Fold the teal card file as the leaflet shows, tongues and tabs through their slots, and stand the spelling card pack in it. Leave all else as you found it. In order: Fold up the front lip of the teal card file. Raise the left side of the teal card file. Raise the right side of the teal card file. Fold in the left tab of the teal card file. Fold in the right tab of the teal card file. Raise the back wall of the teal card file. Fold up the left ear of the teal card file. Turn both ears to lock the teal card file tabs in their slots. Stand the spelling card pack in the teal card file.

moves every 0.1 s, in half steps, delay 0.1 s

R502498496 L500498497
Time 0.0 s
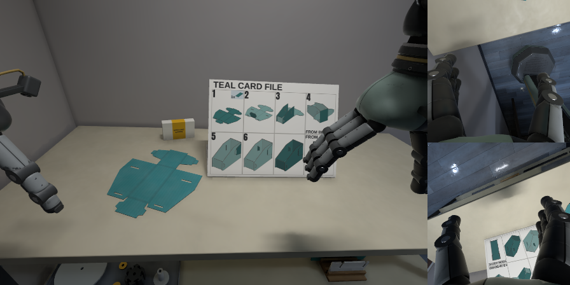C531 R561545306500600500404500526126t500425645i523574647m500574647r477574647e608464250 L434550298500600500596500474126t500576645i523426647m500426647r477426647e410444234

L503498497500496500500
L503498497500492500500
L506498500500484500500
L507500505500478500500
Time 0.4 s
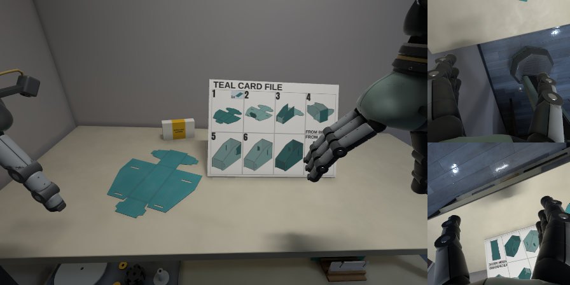C531 R561545306500600500403500526126t500425645i523574647m500574647r477574647e608464250 L434550298500600500598500478126t500576645i523426647m500426647r477426647e410445234

L508500506500472500500
L508500506501466502500
L508500506501464502500
L508498506500464500500
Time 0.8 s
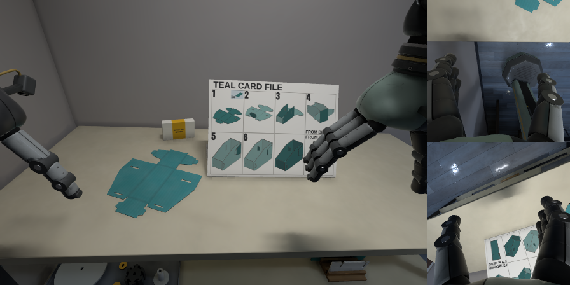C531 R561545306500600500403500526126t500425645i523574647m500574647r477574647e608464250 L436551300500600500600500504126t500576645i523426647m500426647r477426647e410446237

L508498506500466500500
L508500506500466500500
L511500507500466500500
L509502505500464500500
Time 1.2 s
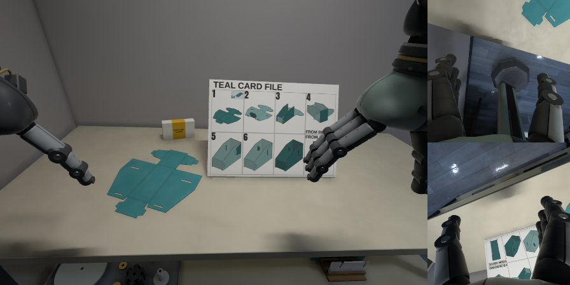C531 R561545306500600500403500526126t500425645i523574647m500574647r477574647e608464250 L437551302500600499596500527126t500576645i523426647m500426647r477426647e410447238

L508500506503466500500
L508500506501466502500
L509500505500466500500
L508500506500466500500
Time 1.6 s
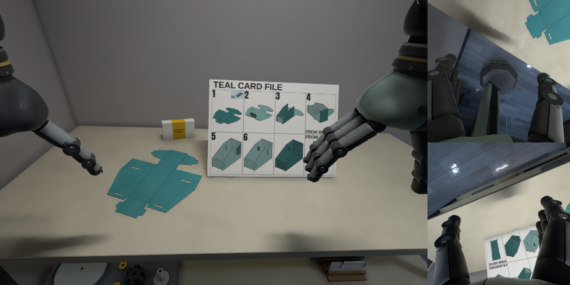C531 R561545306500600500403500526126t500425645i523574647m500574647r477574647e608464250 L439552304500600500584500554126t500576645i523426647m500426647r477426647e410449241

L508500506500464500500
L509500508500464500500
L509502508500464500500
L509502508501464502500
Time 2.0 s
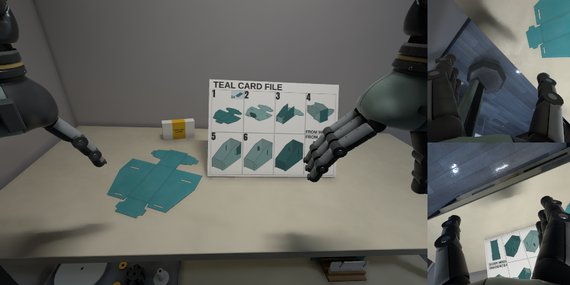C531 R561545306500600500403500526126t500425645i523574647m500574647r477574647e608464250 L441552306500600499566501575126t500576645i523426647m500426647r477426647e411450244

L509500505501466502500
L509500505502466499500
L508500506502466499500
L508500506500466500500
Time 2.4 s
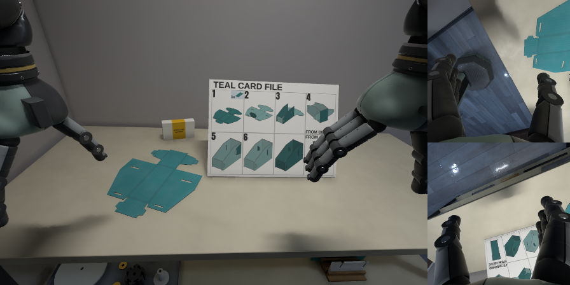C531 R561545306500600500403500526126t500425645i523574647m500574647r477574647e608464250 L443553308500600500545500590126t500576645i523426647m500426647r477426647e411451246

L508500506500464500500
L508502506500466500500
L508504506500466500500
L508504506501464502500
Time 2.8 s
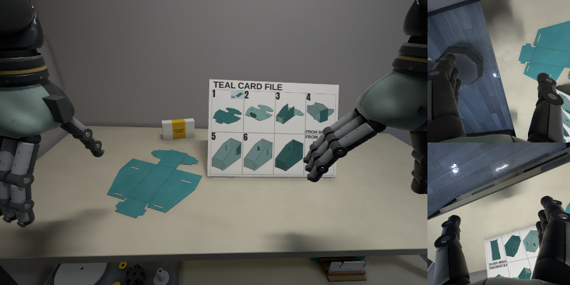C531 R561545306500600500403500526126t500425645i523574647m500574647r477574647e608464250 L444554310500600500522500597126t500576645i523426647m500426647r477426647e412452248

L508504506501464502500
L509506508500466500500
L509506508500466500500
L506506508500466500500
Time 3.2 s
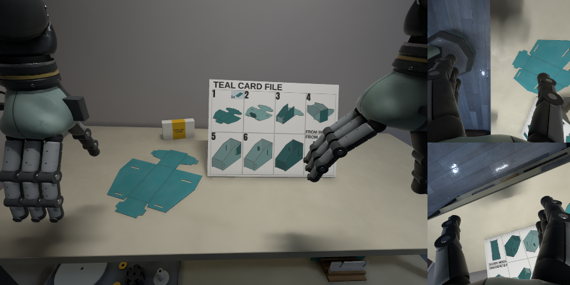C531 R561545306500600500403500526126t500425645i523574647m500574647r477574647e608464250 L446556313500600499492501600126t500576645i523426647m500426647r477426647e414454252

L507506505500464500500
L507506505502466499500
L508504506502466499500
L509504505500466500500
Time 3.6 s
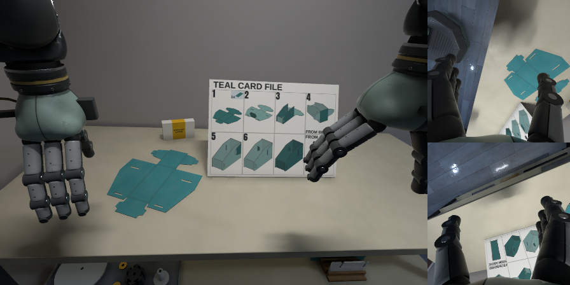C531 R561545306500600500403500526126t500425645i523574647m500574647r477574647e608464250 L447557315500600500466500594126t500576645i523426647m500426647r477426647e414456253

L511504507500464500500
L509504508501464502500
L509504508500466500500
L508506506500466500500
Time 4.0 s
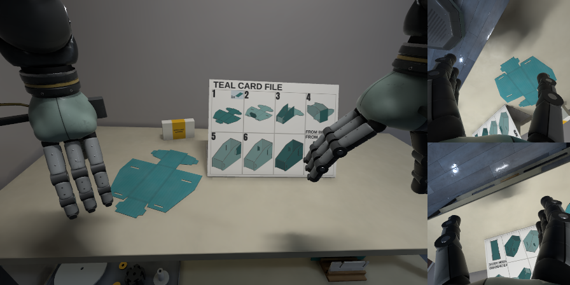C531 R561545306500600500403500526126t500425645i523574647m500574647r477574647e608464250 L449559317500600500445500583126t500576645i523426647m500426647r477426647e415456256

L508506504500464500500
L507506505500466500500
L508506506500466500500
L508506506502466499500
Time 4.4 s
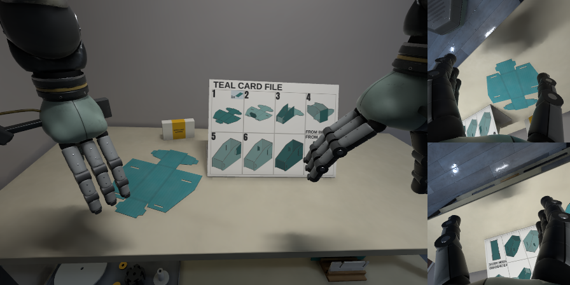C531 R561545306500600500403500526126t500425645i523574647m500574647r477574647e608464250 L450561319500600499423501563126t500576645i523426647m500426647r477426647e417458259

L508506506501466502500
L508506506501464502500
L508504506500466500500e504516515
L507504505500470500500
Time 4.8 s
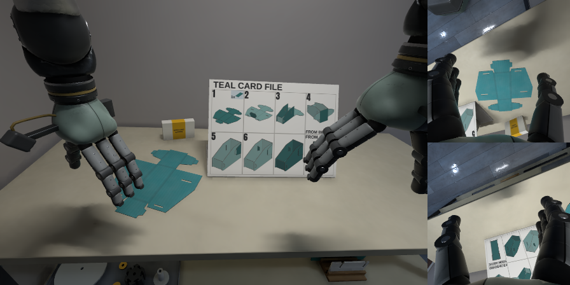C531 R561545306500600500403500526126t500425645i523574647m500574647r477574647e608464250 L452562321500600499409500541126t500576645i523426647m500426647r477426647e418461261

L505504503502476499500
L504502502502484499500
L503500500500490500500
L502498499
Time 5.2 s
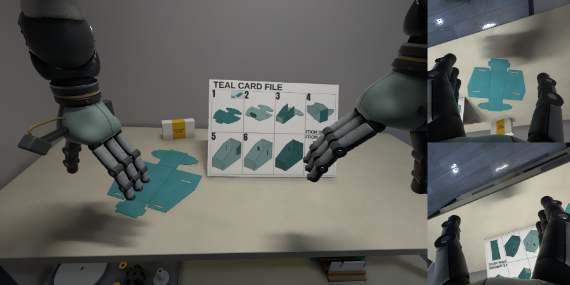C531 R561545306500600500403500526126t500425645i523574647m500574647r477574647e608464250 L452564322500600500404500528126t500576645i523426647m500426647r477426647e418462262

hold
hold
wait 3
L502496496
L502496493
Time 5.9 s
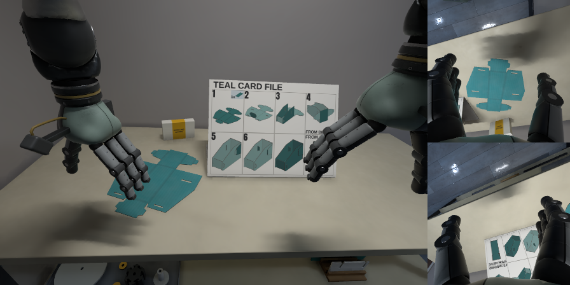C531 R561545306500600500403500526126t500425645i523574647m500574647r477574647e608464250 L452564322500600500404500528126t500576645i523426647m500426647r477426647e418462262

hold
hold
L502496499
hold
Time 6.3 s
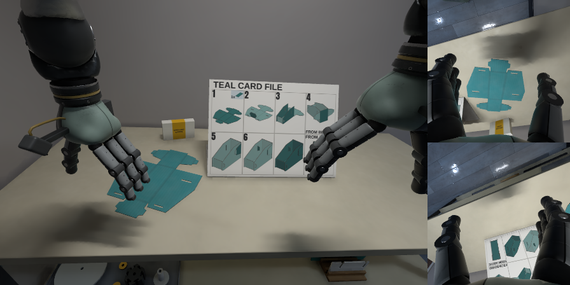C531 R561545306500600500403500526126t500425645i523574647m500574647r477574647e608464250 L452563322500600500404500528126t500576645i523426647m500426647r477426647e418462262

L506498498 B501500502
L509498495500502500500 B503500504
L512498495 B504500506
R502500499 L517498496500504500500 B505501508
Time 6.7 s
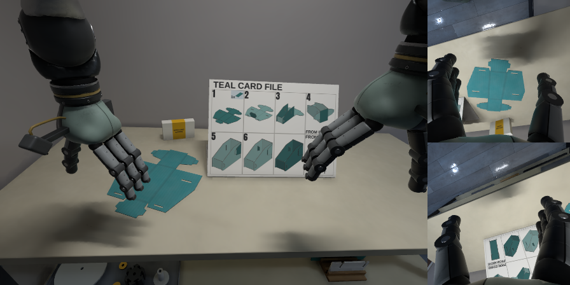C531 R560544307500600500403500525126t500425645i523574647m500574647r477574647e608464251 L453563321500600500404500528126t500576645i523426647m500426647r477426647e418462262

L519498495500504500500 B506501509
L522498495500504500500 B508501511
L526498494500506500500 B509501513
L529498494500506500500 B509501515
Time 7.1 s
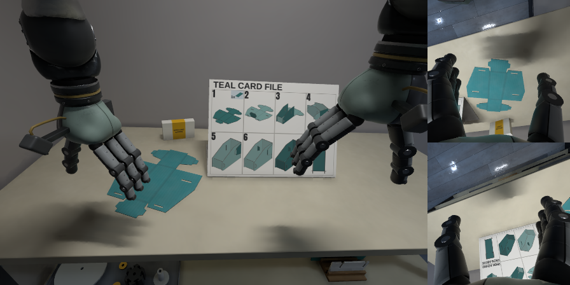C531 R556545312500600500402500522126t500425645i523574647m500574647r477574647e605464258 L453563322500600499404500528126t500576645i523426647m500426647r477426647e417461263

L530498493500506500500 B510501516
L534496490500508500500 B512501517
L536498490500508500500 B512501518
L540498492500508500500 B513502520
